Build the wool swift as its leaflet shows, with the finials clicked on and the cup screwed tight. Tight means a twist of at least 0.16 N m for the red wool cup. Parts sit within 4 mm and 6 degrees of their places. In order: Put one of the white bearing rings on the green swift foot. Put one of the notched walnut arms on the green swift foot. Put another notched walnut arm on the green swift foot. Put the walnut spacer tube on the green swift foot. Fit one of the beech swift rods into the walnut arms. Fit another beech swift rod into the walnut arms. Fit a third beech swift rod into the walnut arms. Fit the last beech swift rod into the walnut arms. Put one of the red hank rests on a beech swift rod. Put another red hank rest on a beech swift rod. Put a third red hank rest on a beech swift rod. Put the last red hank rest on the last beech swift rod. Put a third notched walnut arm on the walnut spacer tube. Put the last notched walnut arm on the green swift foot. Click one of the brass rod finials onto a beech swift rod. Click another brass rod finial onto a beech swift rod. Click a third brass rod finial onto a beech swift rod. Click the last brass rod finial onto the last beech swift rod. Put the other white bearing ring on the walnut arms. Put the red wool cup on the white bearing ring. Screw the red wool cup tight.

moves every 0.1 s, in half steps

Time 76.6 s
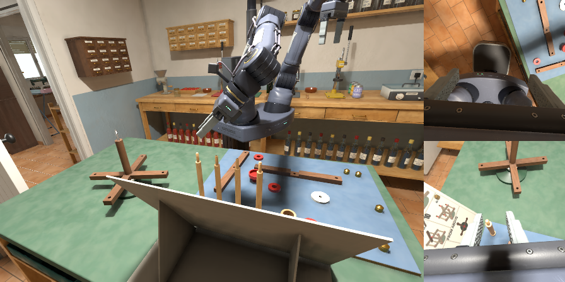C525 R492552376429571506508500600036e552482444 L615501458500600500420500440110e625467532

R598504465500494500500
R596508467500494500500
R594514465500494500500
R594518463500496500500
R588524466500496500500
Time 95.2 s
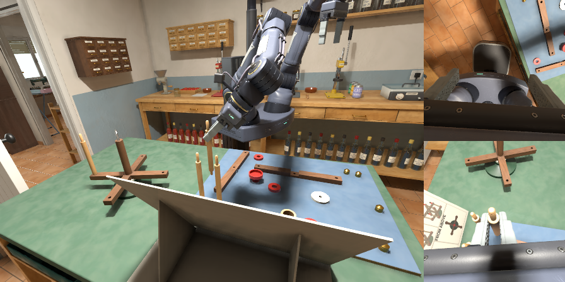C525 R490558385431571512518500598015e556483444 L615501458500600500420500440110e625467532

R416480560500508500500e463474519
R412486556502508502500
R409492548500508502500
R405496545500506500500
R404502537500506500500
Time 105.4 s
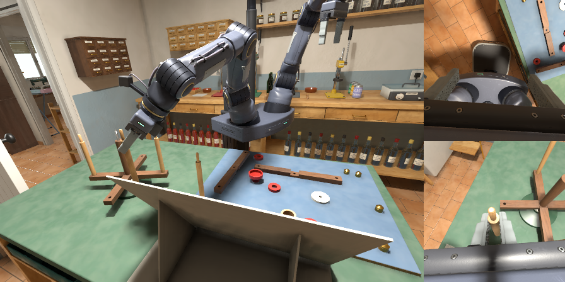C525 R435555364430571498497499600014e525494427 L615501458500600500420500440110e625467532

R399508519498496500500
R403514523498496500500
R410518526498496500500
R423524523
R437530520
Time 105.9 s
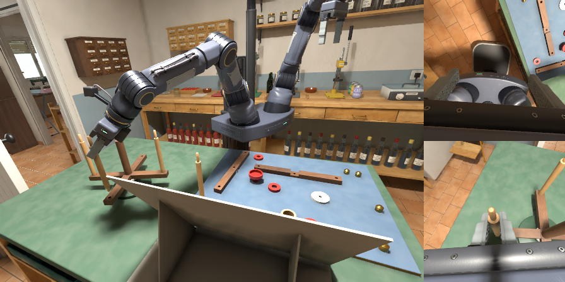C525 R411561370430571496494500600014e508499425 L615501458500600500420500440110e625467532

R461532513
R480528507
R494514504
hold
hold
hold
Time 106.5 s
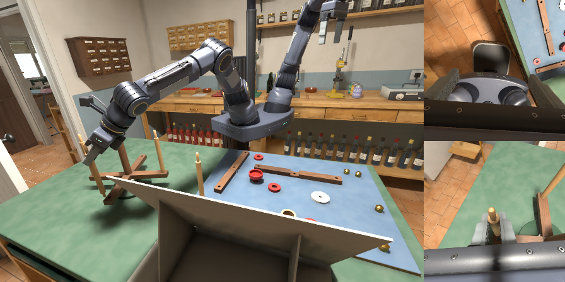C525 R407566371430571496494500600014e504503424 L615501458500600500420500440110e625467532

R504496502
R508498503
R510498505500500502500
R510498505
R512498505
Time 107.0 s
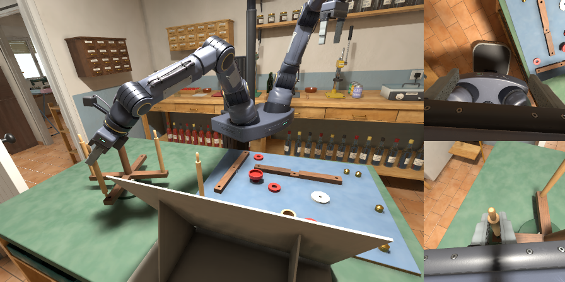C525 R409566371429570496494500600014e506502424 L615501458500600500420500440110e625467532

R512500505
R508502503
R504504504
R502506504
R502508502
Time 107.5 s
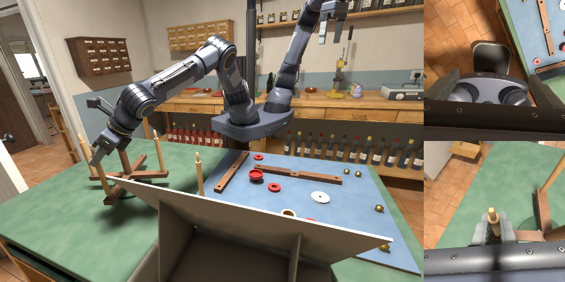C525 R410568371429571496494500600014e508502424 L615501458500600500420500440110e625467532

R502508502
R500508504
R500508506
R500508504
R500508504
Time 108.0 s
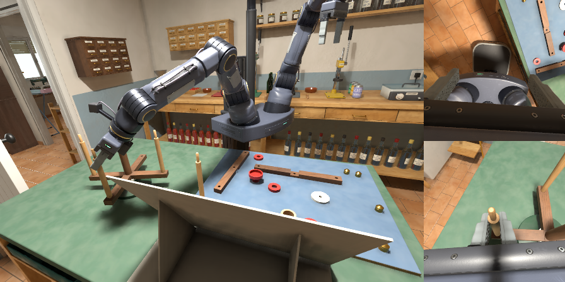C525 R411570371429571496494500600014e508503423 L615501458500600500420500440110e625467532

R500506502
R500504502
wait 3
R500498504500500500517
hold
hold
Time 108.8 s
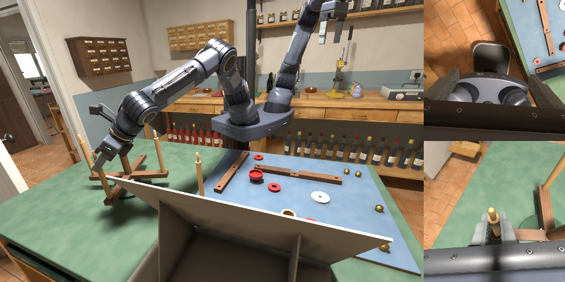C525 R410572371429571496494500600014e508504423 L615501458500600500420500440110e625467532

hold
hold
hold
R508492503
R520480505
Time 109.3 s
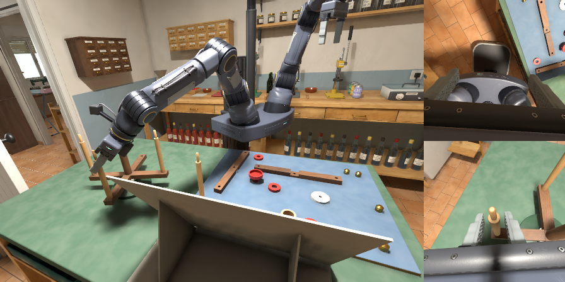C525 R411571371429571496494500600031e508503423 L615501458500600500420500440110e625467532

R540466505
R560456504
R580456504e561462516
R597462505500502500500
R607470505500504500504
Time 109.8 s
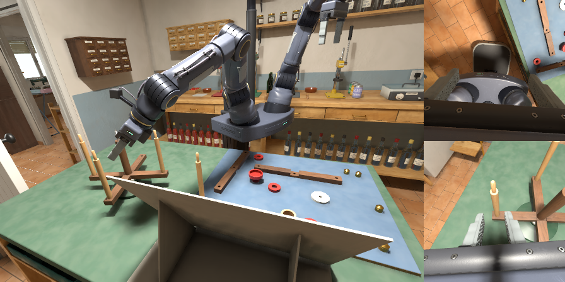C525 R429561372429570496494500600031e522493428 L615501458500600500420501440110e625467532

R607478505
R607484505
R609488505500504500500
R609494505
R605502505502504500500e565496516
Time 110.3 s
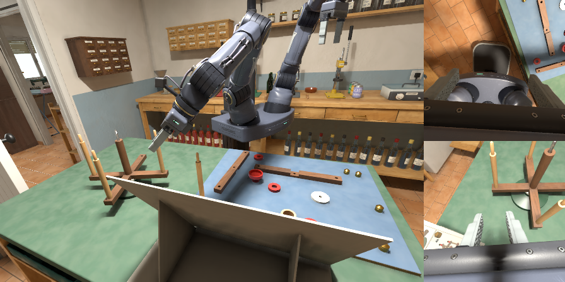C525 R458558372429570497497500600035e539486435 L615501458500600500420501440110e625467532

R607508505
R608514503
R605524505500504500500
R595534506
R579544507
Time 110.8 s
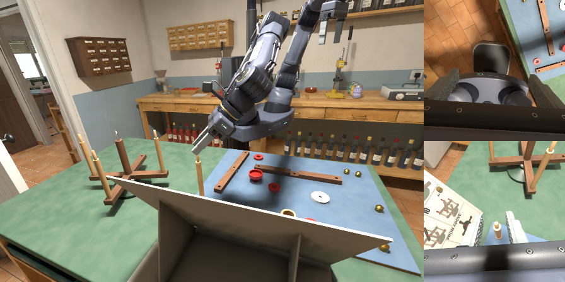C525 R487563372429570499499500600035e555488438 L615501458500600500420500439110e625467532

R555552508
R522546504500502500500
R500538504
R490526503e505518486
hold
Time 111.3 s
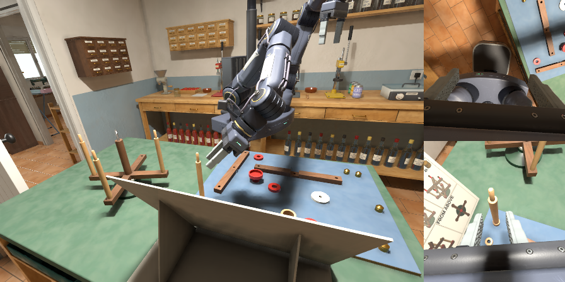C525 R493575373429570500500500600035e561493435 L615501458500600500420500440110e625467532

hold
hold
R484506501
R466514500500500498500
R458518501
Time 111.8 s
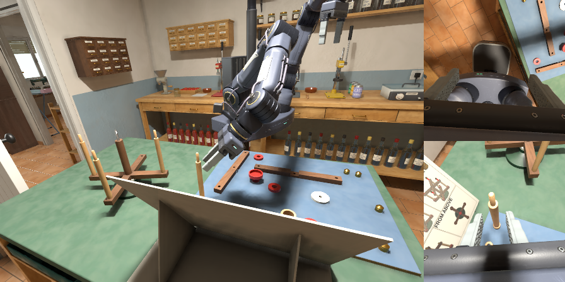C525 R489577373429571500500499600035e559494433 L616501458500600500420500440110e625467532

R464516500
R480508501
hold
R500498504
R500498504500500500464
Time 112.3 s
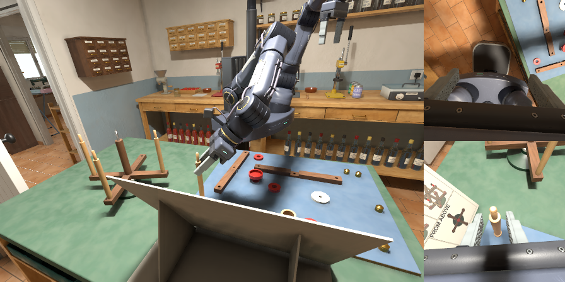C525 R484580372429571500500500600035e557496431 L615501458500600500420500440110e625467532

hold
hold
hold
R500496502
hold
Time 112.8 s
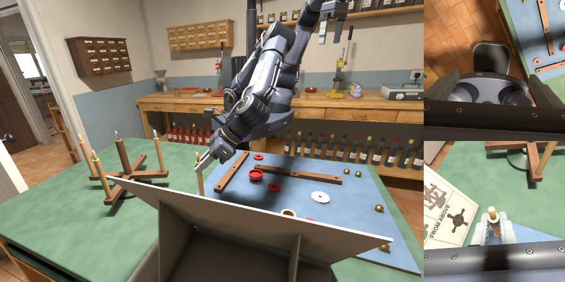C525 R484579372429571500500499600015e556496431 L615501458500600500420500440110e625467532

hold
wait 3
R500482504
R500462504
R500448506
R495444512
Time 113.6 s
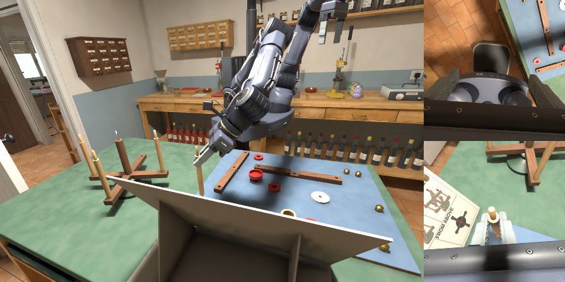C525 R484574372430571500500499600015e555492434 L615501458500600500420500440110e625467532

R480448529
R465452548e488462537
R451456568498504500500e485460541
R439460580500508500500
R434468585500510500500
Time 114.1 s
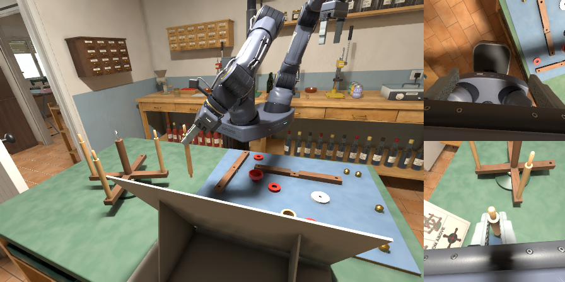C525 R474561386430571502503500600015e550481444 L615501458500600500420500440110e625467532

R432476585500510502500
R430480585500512502500
R427482581500512500500e471480522
R425484577500510500500
R425488575500510502500
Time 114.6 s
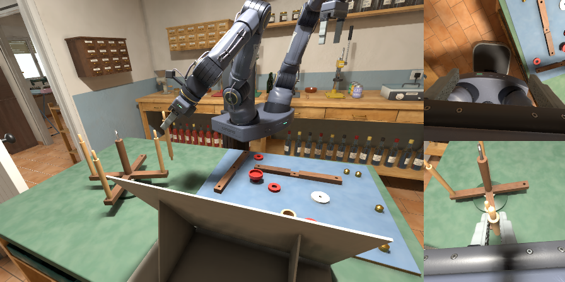C525 R454556408430571509512500599015e541473452 L615501458500600500420500440110e625467532

R421492576500512502500
R421496572500512500500
R421500570500510500500
R418504568500510500500
R416510566500512500500
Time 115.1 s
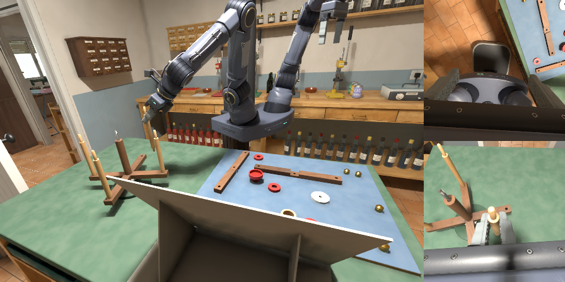C525 R432556427432571516523500597015e527472454 L615501458500600500420500440110e625467532

R414516562500510502500e444516478
R419524554500508502500e450522469
R434530539e454526469
R456532525498502500500e464524472
R477526512e478520477
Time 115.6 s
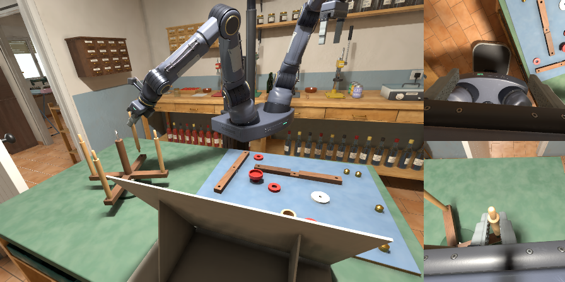C525 R412563440432571521529500596015e514477447 L615501458500600500420500440110e625467532

R492516505500500500500
hold
hold
hold
R502498504
R506500504
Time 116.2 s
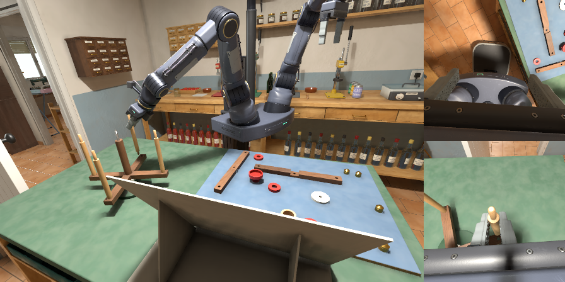C525 R411565440432571521529500596015e513479445 L615501458500600500420500440110e625467532

R510500501
R510502501
R510502501
R510502499
R512502499
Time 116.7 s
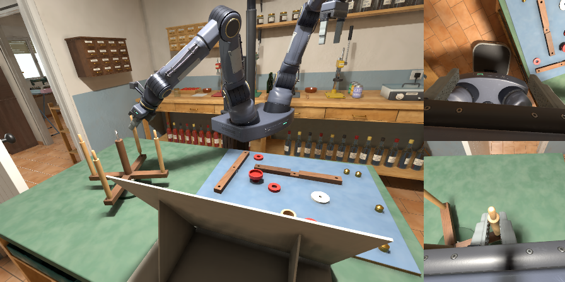C525 R414566439432571521529500596015e515478445 L615501458500600500420500440110e625467532

R508504501
R504506504
R500508506
R500510504
R500510502
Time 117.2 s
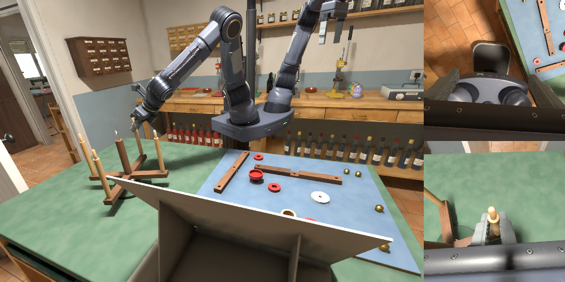C525 R415568439432571521529500596015e515480443 L615501458500600500420500440110e625467532

R500508502
R500508504
R500508504
R500508502
R500508502
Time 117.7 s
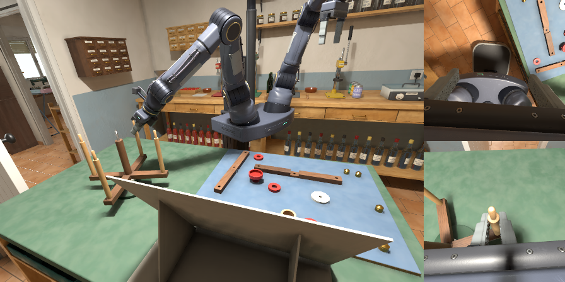C525 R415571439432571521529500596015e515481441 L615501458500600500420500440110e625467532

R500504504
hold
hold
hold
hold
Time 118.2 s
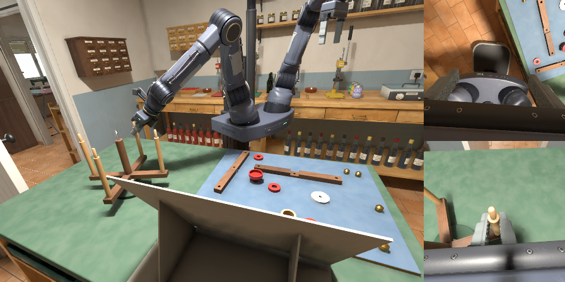C525 R415572439432571521529500596015e514482441 L615501458500600500420500440110e625467532

hold
hold
hold
hold
hold
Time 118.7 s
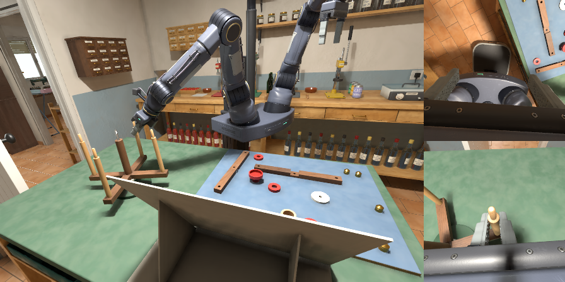C525 R415572439432571521529500596015e514482441 L615501458500600500420500440110e625467532

hold
hold
hold
hold
hold
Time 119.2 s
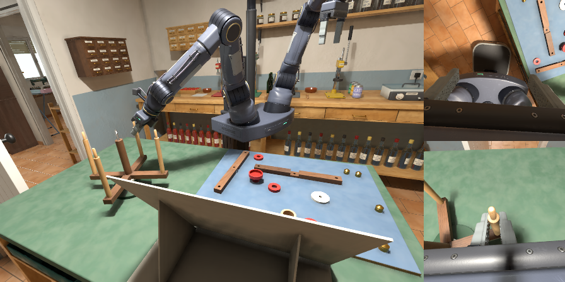C525 R415572439432571521529500596015e514482441 L615501458500600500420500440110e625467532

hold
hold
hold
hold
R500500502498500500517
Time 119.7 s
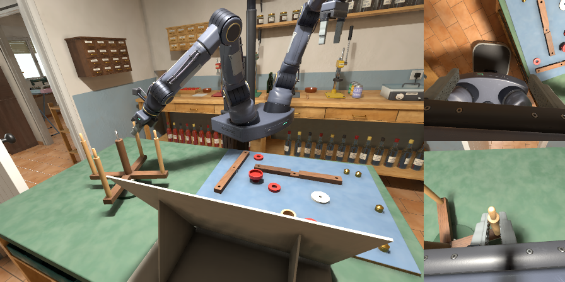C525 R415572439432571521529500596015e514482441 L615501458500600500420500440110e625467532

hold
hold
hold
hold
R500498504
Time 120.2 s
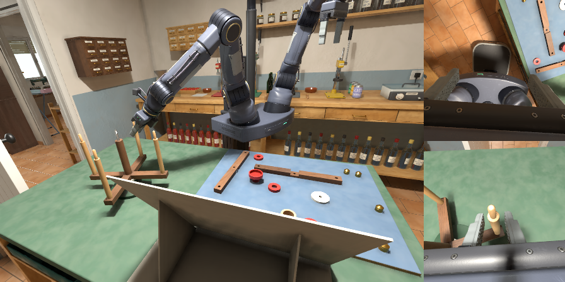C525 R415572439432571521529500596032e514482441 L615501458500600500420500440110e625467532

R504494504
R516482499
R530470492
R549462483
R566462473
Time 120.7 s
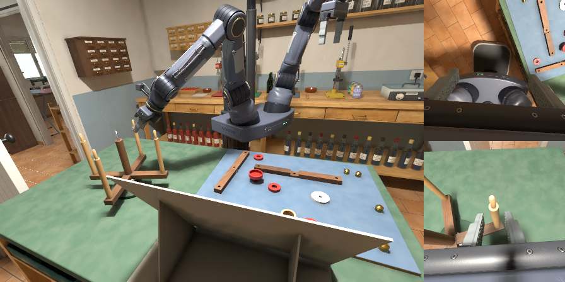C525 R421567437432571520529500596032e520477445 L615501458500600500420501440110e625467532

R582470464500498500500
R591482456502492500524e567488517
R591496452502486500500e569496509
R591504448500482500500e565498512
R589508448500476500500e559498516
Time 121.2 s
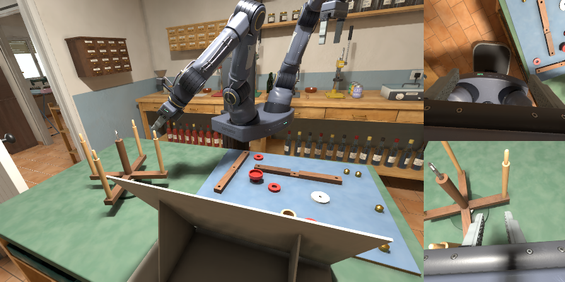C525 R445563423431571514520500598032e538474450 L615501458500600500420501440110e625467532

R589510448500472500500e557500518
R588512444500470500500e553502516
R588514442500470498500e549504515
R588516442500470498500e545506513
R588516442500470500500
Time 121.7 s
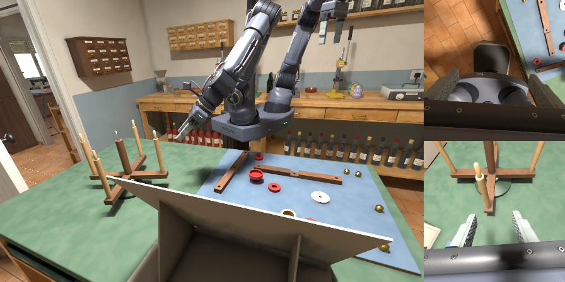C525 R469567407430571494492500600056e553475454 L615501458500600500420500440110e625467532

R590516442500468500500
R590518444498470498500
R590520442498470498500
R590520440500468500500
R588520442500468500500
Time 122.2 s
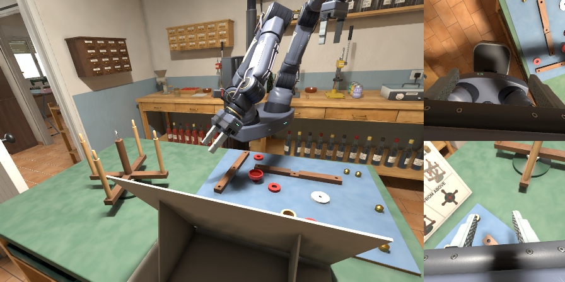C525 R494572390434571474463500593056e563479456 L615501458500600500420500440110e625467532

R586522444500470500500
R588522442500470498500
R586522444500470498500e530522492
R588524444498470500500e533528490
R588524444498470500500e527526486
